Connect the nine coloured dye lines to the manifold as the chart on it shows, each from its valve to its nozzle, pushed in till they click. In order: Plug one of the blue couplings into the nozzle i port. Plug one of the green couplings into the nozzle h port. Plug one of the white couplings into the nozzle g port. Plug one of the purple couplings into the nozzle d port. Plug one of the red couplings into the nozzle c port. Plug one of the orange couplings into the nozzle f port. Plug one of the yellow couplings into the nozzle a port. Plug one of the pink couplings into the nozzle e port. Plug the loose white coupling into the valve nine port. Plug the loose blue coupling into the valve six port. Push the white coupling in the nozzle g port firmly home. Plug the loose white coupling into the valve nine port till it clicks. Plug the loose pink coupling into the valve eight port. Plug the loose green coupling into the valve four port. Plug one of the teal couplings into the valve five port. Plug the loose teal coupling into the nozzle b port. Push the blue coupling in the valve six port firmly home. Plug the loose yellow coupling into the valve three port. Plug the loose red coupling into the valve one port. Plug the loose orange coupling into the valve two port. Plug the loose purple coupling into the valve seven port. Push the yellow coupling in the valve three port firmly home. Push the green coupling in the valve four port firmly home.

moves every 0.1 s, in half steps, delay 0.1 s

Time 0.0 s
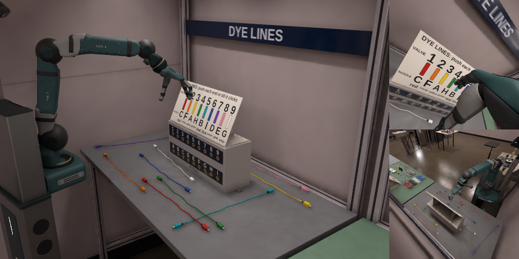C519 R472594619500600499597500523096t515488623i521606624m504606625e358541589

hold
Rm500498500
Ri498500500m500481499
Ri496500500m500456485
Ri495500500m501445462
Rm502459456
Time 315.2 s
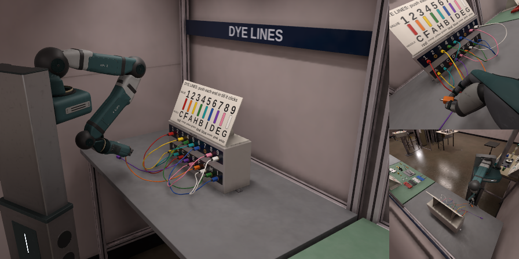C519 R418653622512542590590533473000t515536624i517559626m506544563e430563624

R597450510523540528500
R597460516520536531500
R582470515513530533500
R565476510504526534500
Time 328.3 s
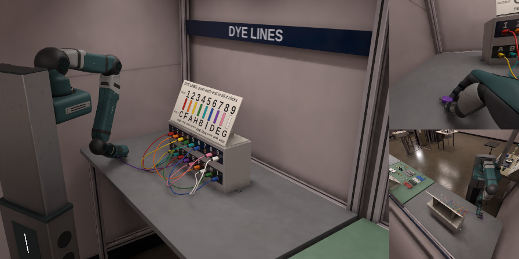C519 R397680661471566570593500538003t516534624i516559626m507544568e400564645

R501506498517506507500
R502504501506502502500
hold
R500502500
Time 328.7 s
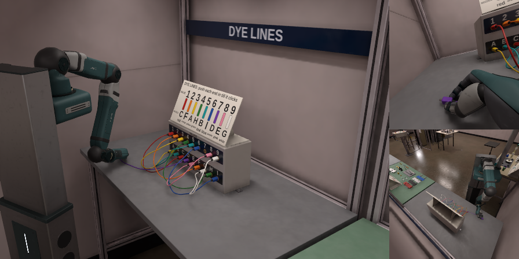C519 R397680661472556578594500533003t516534624i516559626m507544568e399573643

Rt500511497i502489496
Rt501520493i503480492m500500499
Rt502529488i505471486m500500498
Rt502529487i505472486m500500497
Rm500500497
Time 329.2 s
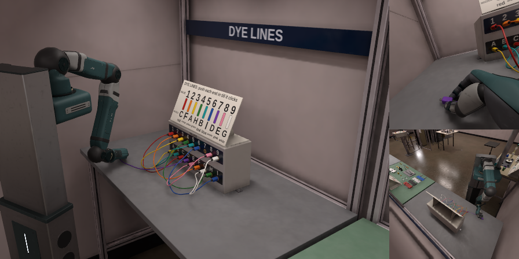C519 R397680661472556578594500534001t516535624i516557625m507544567e399573643

Rm500500497
Ri505472486m500501498
hold
hold
R501478498
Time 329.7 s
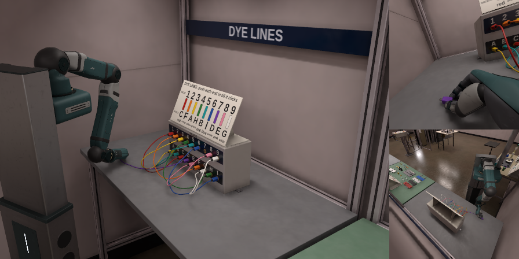C519 R397680661472556578594500534001t516535624i516557626m507545564e399573643

R500454489497502501500
R500440461490506505500t502522492i504477490m500500499
R498438433480510512500t501517494i502482493
R501456419468516522500t502520492i504479491
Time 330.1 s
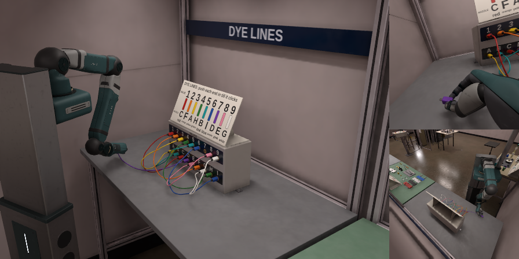C519 R397670655473560575595505531001t516535624i516558626m507545563e401565644

R506480414456520530500t502523490i504476489
R514492413452526535500t502526489i505474487
R523496412454532536500t503528487i505471485
R537494416459538533500
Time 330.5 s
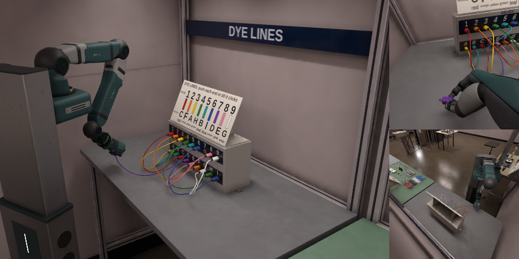C519 R399666636469574559594533508001t515535624i518558626m507545563e411547641

R551490423464542533500
R564484428468548533500
R574480430473550530500
R582476427481554527500
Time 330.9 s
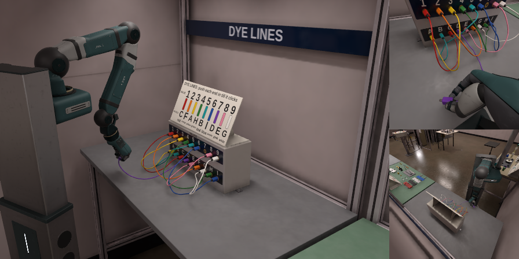C519 R410663619468580551579552467001t515535624i517558626m507545563e426529626

R589474421488556521500
R591470415495556513500
R591466415500554504500t505528488
R588464416505550493500
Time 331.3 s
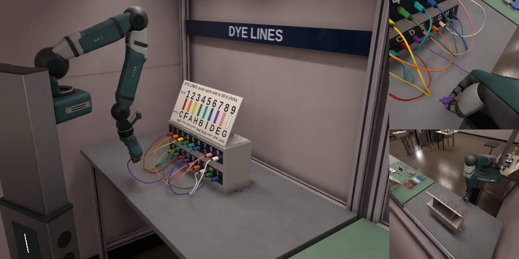C519 R428657603480580557551558436001t515535624i517558626m507545563e438514601

R585462419507548483500
R586460422508544473500
R590460428509540467500
R593462437507534464500
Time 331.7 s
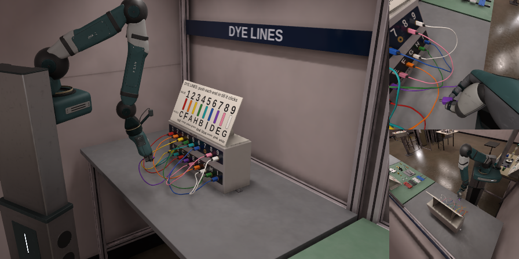C519 R448648588513577563534556424001t515535624i517557626m507545563e441506580

R598464448507528464500
R607466469507522466500
R612472488508514469500
R611486513506504474500
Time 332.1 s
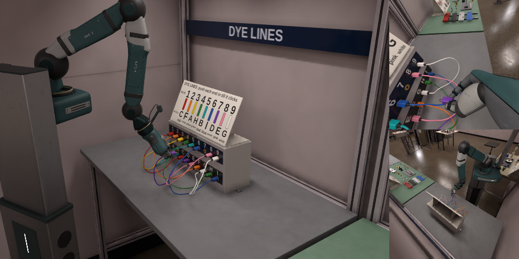C519 R471640580542566562533552421001t515535624i517557626m507545563e440504570

R604502532505498483500
R577520539504494491500t506528488i505472486
R549532534501494496500
R527530524501494498500
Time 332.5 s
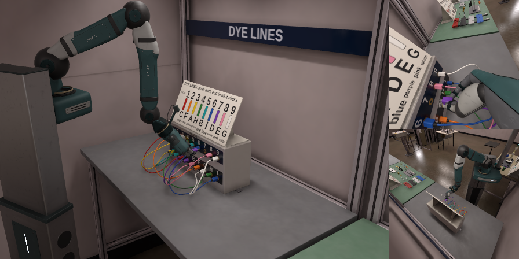C519 R491642587548559565540550424001t516535624i516557625m507545563e443509573

R514520514
R504510506t502526489i505475488
Rt500518494i503482493
R500500500t499513496i502487495m500500499
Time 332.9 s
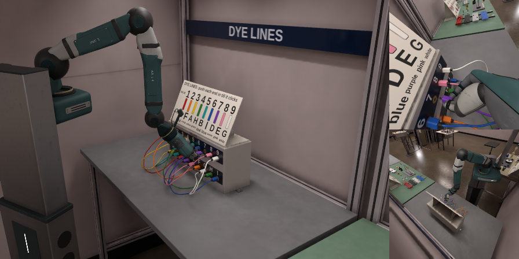C519 R494646589547559566542550425001t519535624i516557625m507545563e445515576

hold
hold
R503500503493492495500
R505500504488486491500
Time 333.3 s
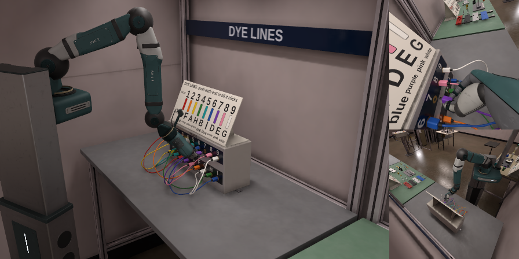C519 R494646589547559566543550425002t518534624i516558625m507545562e445515576

R507500505487484489500
R506498507487484489500
R508498507492490493500
R509500505
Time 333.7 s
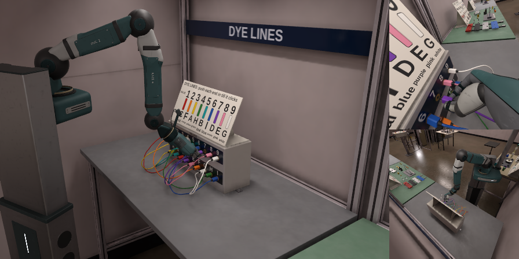C519 R495646591544562565555539426002t518534624i516558625m507545562e446516576

R510500508500498500500
R510498508t498514495m500500501
R510496508t499515495i503485494
R512498509t499518494i503481493
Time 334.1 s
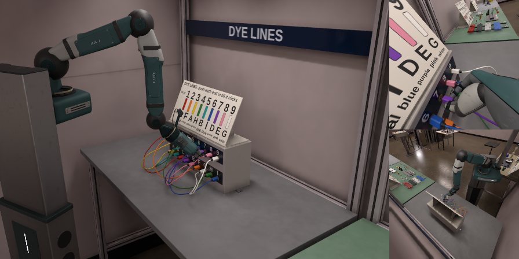C519 R497646592543562566556539427002t517535624i516558626m507545562e446517577

R512498509t501520493i504478491
Rt503523491i505475489
Rt504525490i505472487
Rt504527488i506470485
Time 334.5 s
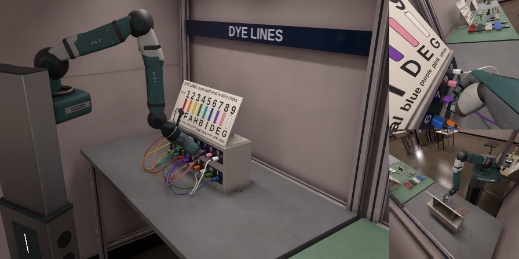C519 R497645592543562566556539427001t515536624i516558626m507545563e446517577

hold
Rt505531485i507466482
R503498503t505532484i507465481
R504498506t506532484
R507498509500498500500
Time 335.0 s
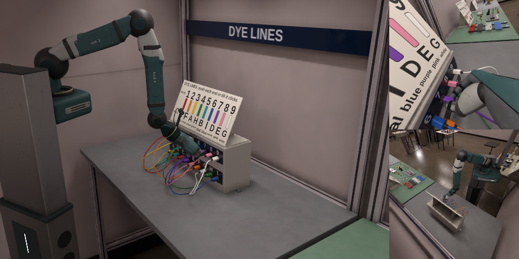C519 R497645592543562566556539427000t515536624i516558626m507545563e446516577

R510496513
R513496516501498498500
R515496517
R517498517t504532484
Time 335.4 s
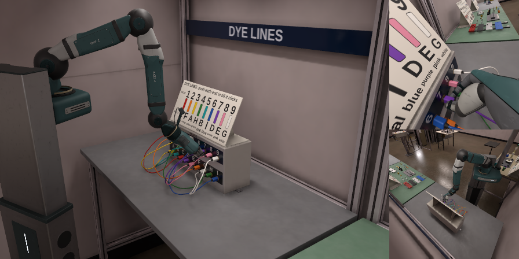C519 R498645593542562566556539427000t515537623i516559626m507545563e446516577

R517498517501498498500
hold
hold
hold
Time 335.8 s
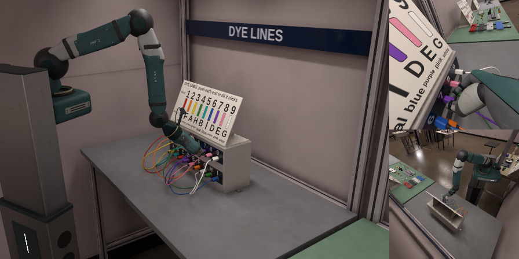C519 R499645593542562566557539427000t514537623i516559626m507545563e446516578

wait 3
R507498509t502517494i503481493
R504498506t500499500i500499500
R500500504t500498500i500502500
R499500502501500498500t500496500i500504500
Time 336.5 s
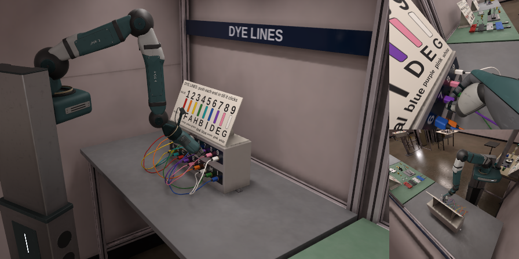C519 R499645593542562566557539427002t514536624i515561626m507545563e446516578

R497500501500500500500t501494500i500504499m500500502
R494498498m500500504
R482492485500502500500m500499504
R469480471502508501500i499500500m499499507
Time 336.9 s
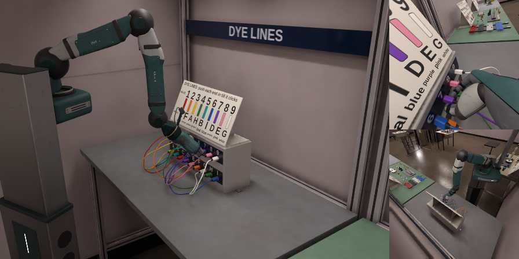C519 R498645593543562566557538427010t514530624i515565626m507545565e446516578

R460454465509518504500i500499500m499500505
R453432473517524511500t501496501i500503500
R445442519527526519500m500500502
R441464569534524522500m500500502
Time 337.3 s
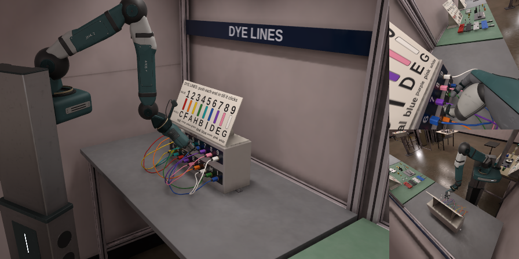C519 R488634587549558565543549424013t515528624i515567626m506544571e441505574

R442486600535522526500t500498500m500500502
R444504611531520529500m500500502
R446516612526514527500
R450526605519508522500
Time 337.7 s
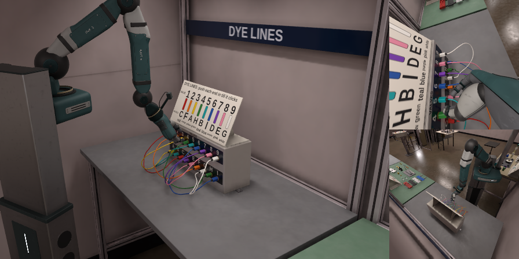C519 R476631608549551570520572434016t515525624i515569626m506544573e433498586

R463542578510502513500
R480552546504496506500
R491534522
hold
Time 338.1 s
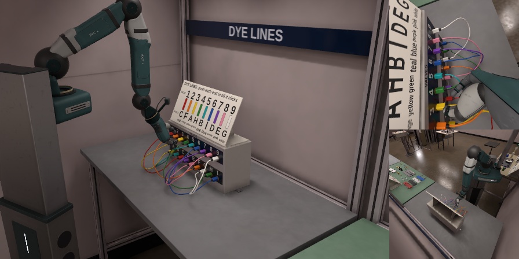C519 R470640621546551573513578438016t515525624i515569626m506544574e433504598

R497500503
R497500501
hold
hold
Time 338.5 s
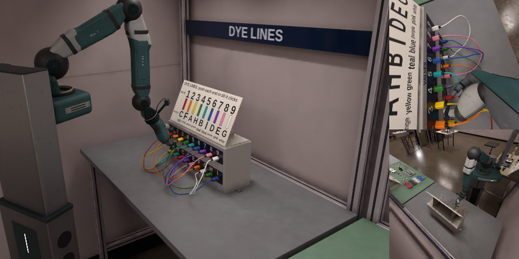C519 R469641622545550573513578439016t515525624i515569626m506544574e433505600

R509510514499498502500t500504499i500496499
R517520528499496502500t501508498i501491498m500500498
R517520528499496504500t500504499i500496499m500499500
R513516522t500507499i501493499m500500498
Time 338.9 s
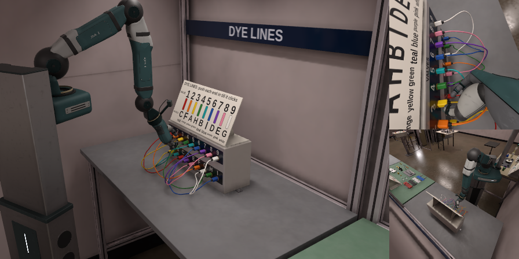C519 R472643626543551574513578439009t516530623i516563624m506544573e434507601

R509512516499498502500t499500501i499499501m500500502
R506508513499498502500t500500501
R503504508t500497501i500502501
Rt501509497i502490496m500500499
